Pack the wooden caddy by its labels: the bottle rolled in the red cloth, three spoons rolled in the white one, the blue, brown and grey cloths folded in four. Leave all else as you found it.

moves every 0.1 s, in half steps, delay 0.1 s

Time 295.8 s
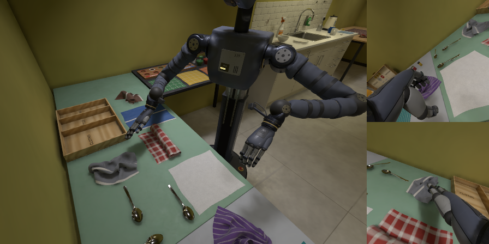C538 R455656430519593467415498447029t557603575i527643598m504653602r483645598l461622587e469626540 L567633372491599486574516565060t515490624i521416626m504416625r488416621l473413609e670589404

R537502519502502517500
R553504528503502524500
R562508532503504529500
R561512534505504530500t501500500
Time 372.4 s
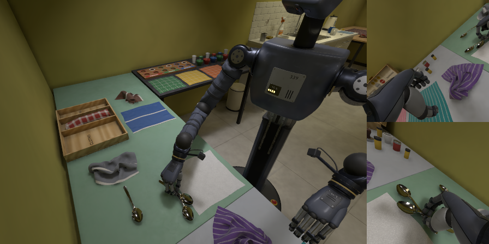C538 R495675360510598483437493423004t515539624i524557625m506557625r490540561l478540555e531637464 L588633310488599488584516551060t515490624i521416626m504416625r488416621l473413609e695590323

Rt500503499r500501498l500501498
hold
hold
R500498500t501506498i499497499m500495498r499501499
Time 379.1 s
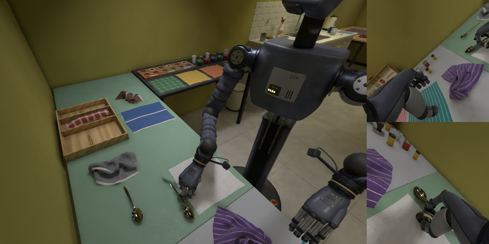C538 R510675357491599489437486424011t516532622i523551624m506566624r490540563l479539557e541642460 L588633310488599488584516551060t515490624i521416626m504416625r488416621l473413609e695590323

Ri499497500m500498500r500500497l501501497
Rt500503500i499495499m500498500
Rt501504499i499494498m500497499r500500497l500500498
Rt501506499i499494498m500497500l500500498
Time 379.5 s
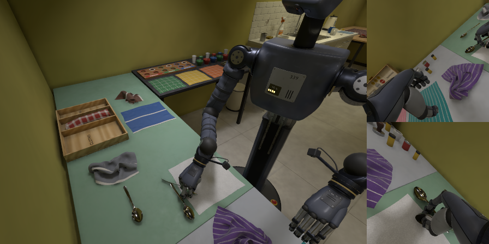C538 R510675357491599489437486424009t515533623i523550625m506564624r490540560l479540554e541642460 L588633310488599488584516551060t515490624i521416626m504416625r488416621l473413609e695590323

Rt501508498i499493498m500496500r500501497l500500498
Rt501508498l500501498
Rt501509498i498491497m500497499
Rm500497499r500501499
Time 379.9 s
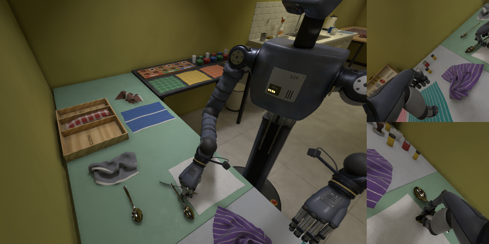C538 R510675357491599489437486424004t515535623i524549625m506560624r490541557l479541552e541642460 L588633310488599488584516551060t515490624i521416626m504416625r488416621l473413609e695590323

Rt502509498i497490496l500501499
Rt503510498m500498500r500501499
Rt504511497m500498500r499501499
Rr499501499
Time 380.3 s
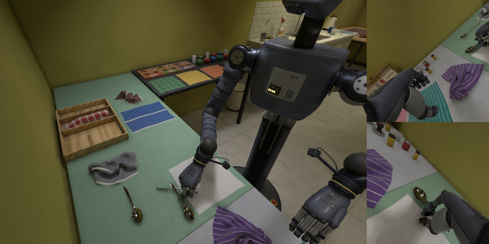C538 R510674357491599489437486424002t514536623i524548625m506558623r490542556l478542551e541642460 L588633310488599488584516551060t515490624i521416626m504416625r488416621l473413609e695590323

Ri496491496m499497499r500501499
hold
hold
R499502502
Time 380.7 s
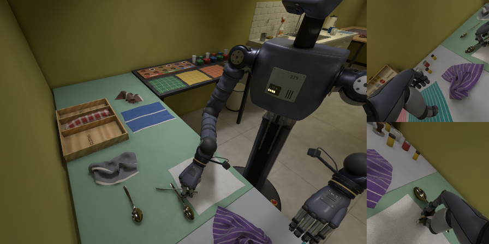C538 R510674357491599489437486424002t514536623i524548625m506557623r490543556l478542551e541642460 L588633310488599488584516551060t515490624i521416626m504416625r488416621l473413609e695590323

R499498502
R502492501
R502488501
R502484501t505511497i497490496m500499500
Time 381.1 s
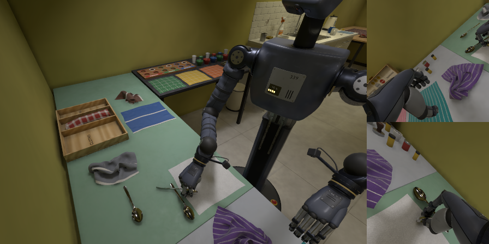C538 R511673357491599489437486424001t514536623i524548625m506557623r490543556l478542551e541642460 L588633310488599488584516551060t515490624i521416626m504416625r488416621l473413609e695590323

R502482501
R502482501502498501500
R500486500
R500490500i495490495
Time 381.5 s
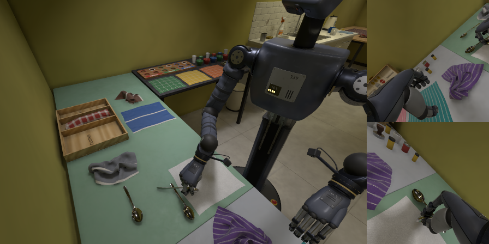C538 R511670357491599490437486423001t515536624i525547625m506557624r490543556l478542551e540641459 L588633310488599488584516551060t515490624i521416626m504416625r488416621l473413609e695590323

R500492500
R500494500
hold
Rt505512496i494490495
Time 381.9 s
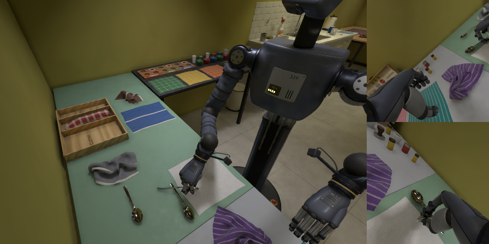C538 R511668357491599490438486423001t515536624i526546624m506557624r490543556l478542551e540641459 L588633310488599488584516551060t515490624i521416626m504416625r488416621l473413609e695590323

hold
Ri493489495m500498499
Rt506521491i492485492m500494497r500500501l500500501
Rt506527487i490482490m500491495
Ri490481490
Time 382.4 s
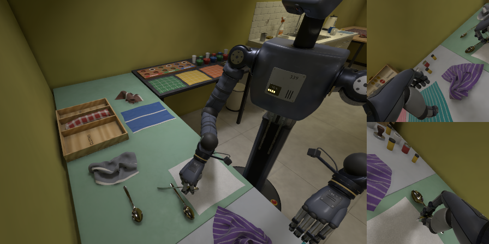C538 R511668357491599490438486423000t515537623i525546624m506557623r490543556l478542551e540641459 L588633310488599488584516551060t515490624i521416626m504416625r488416621l473413609e695590323

Rt507526488m499491496r499501499
Rm499491496
Rt508526488
hold
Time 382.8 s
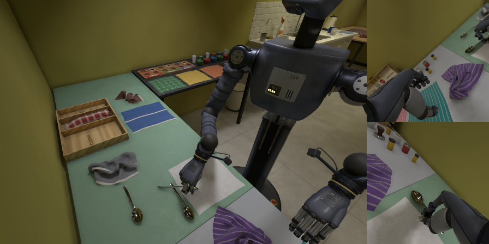C538 R511668357491599490438486423000t514538623i524547625m506556623r489543556l478542551e540641459 L588633310488599488584516551060t515490624i521416626m504416625r488416621l473413609e695590323

hold
R502500501501500503500
R503498504501500507500
R505496503501500512500t509527488i492480489l501500499
R505496503502500517500
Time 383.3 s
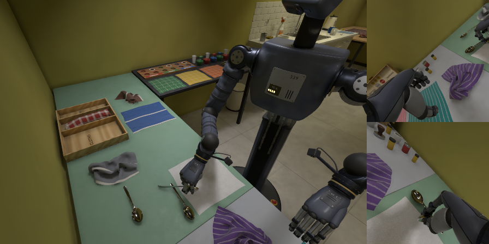C538 R511668357487599490438484423000t514538623i524547625m506556623r489543556l478542551e541642460 L588633310488599488584516551060t515490624i521416626m504416625r488416621l473413609e695590323

R505498503502500517500
R504498505502500517500
R504496505503500515500
R504496502502500514500t509527487i492479488m500493497
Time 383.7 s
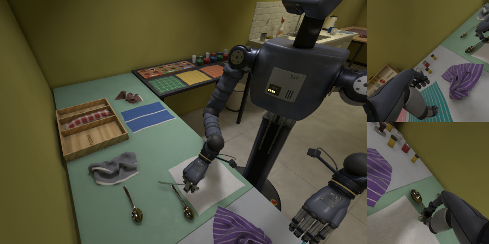C538 R512667358474596492441478423000t515538623i524548625m506555623r489543556l478542550e543642460 L588633310488599488584516551060t515490624i521416626m504416625r488416621l473413609e695590323

R502498501501500512500
R502498501501500507500
hold
hold
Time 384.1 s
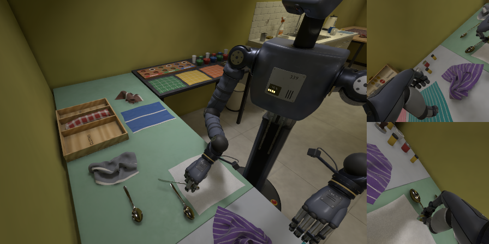C538 R512667358468594493442474423000t515538623i524547625m506555623r489543556l478542550e543643460 L588633310488599488584516551060t515490624i521416626m504416625r488416621l473413609e695590323

Ri491478488
hold
Re488496501
Re458484503
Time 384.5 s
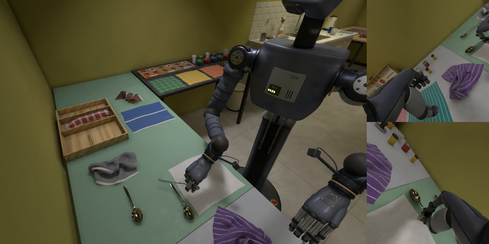C538 R512667358468594493442474422000t515538623i524548625m506555623r489543556l478542550e542642461 L588633310488599488584516551060t515490624i521416626m504416625r488416621l473413609e695590323

Rt509526488i491477487e431470502
Re423462500
Re426458495
Re430454491
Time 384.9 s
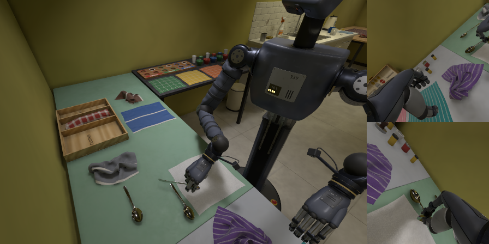C538 R512667358467594493442474423000t515538623i524548625m506555623r489543556l478542550e527635461 L588633310488599488584516551060t515490624i521416626m504416625r488416621l473413609e695590323

Re432450487
Re437448483
Re443446479
Rm500494498e449444478
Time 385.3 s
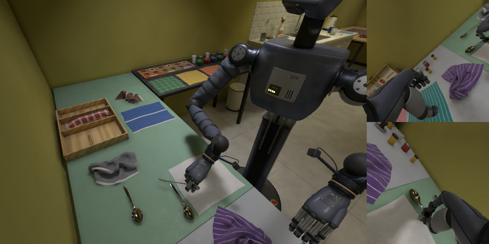C538 R512667358467594493442474423000t515538623i524548625m506555623r489543556l478542550e513624457 L588633310488599488584516551060t515490624i521416626m504416625r488416621l473413609e695590323

Re455444474
Re458444472
Re462442469
Re467438465
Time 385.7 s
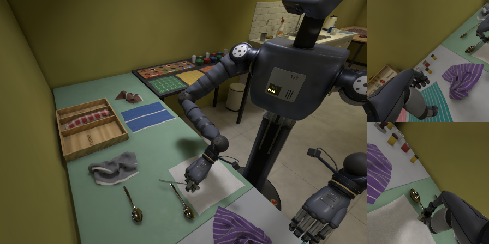C538 R512667358467594493442474423000t515538623i524548625m507555624r489543556l478542550e504611451 L588633310488599488584516551060t515490624i521416626m504416625r488416621l473413609e695590323

Re472438463
Re477440461
Re481436459
Re486436457
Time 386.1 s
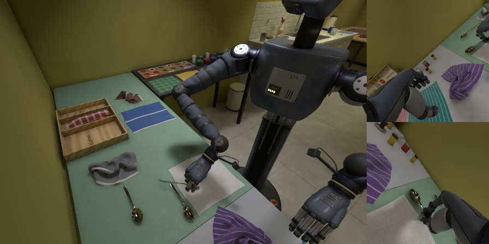C538 R512667359468594493442474423000t515538623i524548625m507555624r489543556l478542550e498597443 L588633310488599488584516551060t515490624i521416626m504416625r488416621l473413609e695590323

Re494442456
R505496503504504497500e499462468
R512492504508508493500t510527487i491476486m499495497e502480479
R520488506512512490500
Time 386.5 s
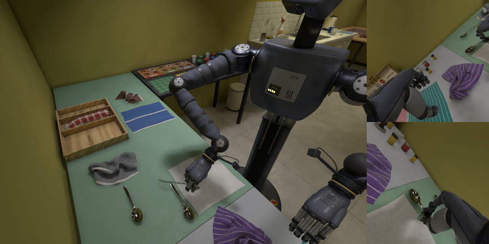C538 R513666359469595495440476423000t515538623i524548625m507555624r489543556l478542550e497588436 L588633310488599488584516551060t515490624i521416626m504416625r488416621l473413609e695590323

R526484507514516487500
R531486509516518486500
R531490509516518486500
R531492509516518486500
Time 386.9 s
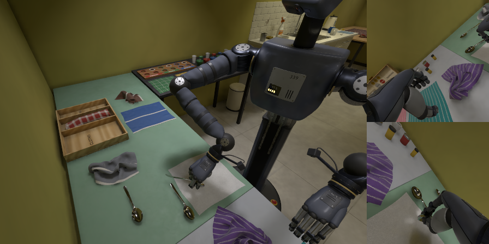C538 R520663361480597510428492431000t515538623i524548625m506555623r489543556l478542550e499588432 L588633310488599488584516551060t515490624i521416626m504416625r488416621l473413609e695590323

R528494510516520486500
R528496510516520486500
R530500511516518486500e511500479
R534502513516518486500e515496472
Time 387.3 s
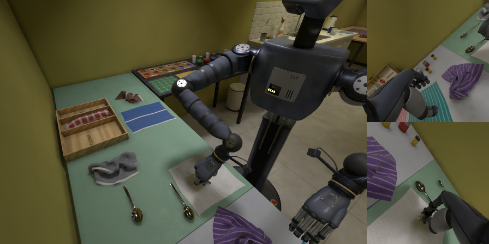C538 R526663364492597523420507441000t516538623i524547625m506555623r489543556l478542550e502589428 L588633310488599488584516551060t515490624i521416626m504416625r488416621l473413609e695590323

R536502514515518488500e513496475
R537506515516518486500
R536510517516518486500
R535512516515518485500
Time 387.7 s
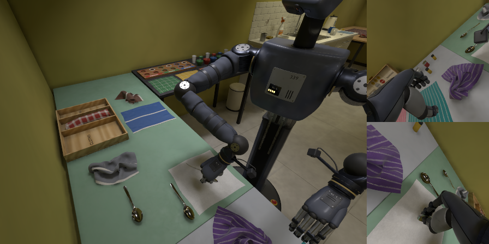C538 R535664368506594534414522454000t516538623i524547625m506555623r489543556l478542550e505590423 L588633310488599488584516551060t515490624i521416626m504416625r488416621l473413609e695590323

R531512514516518486500
R527516509516518486500
R522518505514518487500
R516526504509512491500
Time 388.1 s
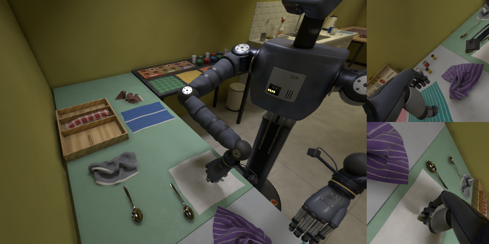C538 R542667371521588543412536470000t516538623i524547625m506555623r489543556l478542550e508595421 L588633310488599488584516551060t515490624i521416626m504416625r488416621l473413609e695590323

R511532501505506496500
R506532501
R503526499
R503516499
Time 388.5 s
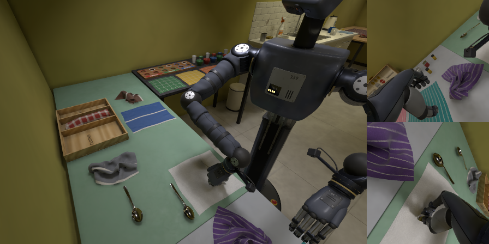C538 R544673371526585545412540475000t516538623i524547625m506555623r489543556l478542550e511599420 L588633310488599488584516551060t515490624i521416626m504416625r488416621l473413609e695590323

hold
hold
hold
R499498502496500503500t505515494i495486493m500497499
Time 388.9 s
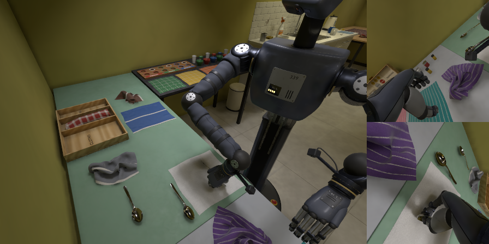C538 R544675371526585545412540475000t516538623i524547625m506555623r489543556l478542550e511599420 L588633310488599488584516551060t515490624i521416626m504416625r488416621l473413609e695590323

R499496502494498503500t500501500i499499500m500499500
R499494502494498503500t500499500i500501500m500501500
R502494501492498503500t500497500i500501500m500503500
R502494501491498504500t501497499i500503500m500505500
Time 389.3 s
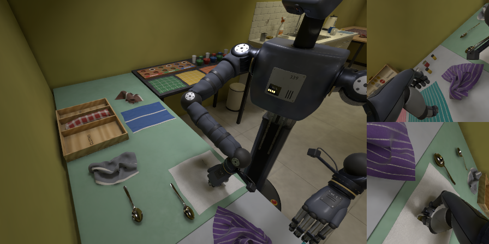C538 R544674371523588542411537472002t515535623i524549625m506555623r489543556l478542550e510599421 L588633310488599488584516551060t515490624i521416626m504416625r488416621l473413609e695590323

R502494501493498505500t501494500i501510500m500508501r500499502l500499501
R499494502494500503500t501484501i501527499m500516502r500498504l500499503e495490502
R499494502494500503500t500477501i501535499m500523502r501497505l501498506
Ri500525499m500520501r500499506l500499504
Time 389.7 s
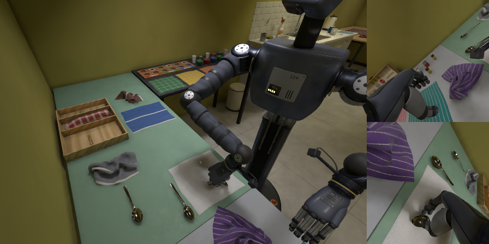C538 R544673371519591536410531469038t516519624i524572625m506573625r490541559l478540554e509597422 L588633310488599488584516551060t515490624i521416626m504416625r488416621l473413609e695590323

Rt499491500i499512500m500510500r500500504
Ri499502500r500501503l500500502
Rr500500502
R502498501497500501500r500500502
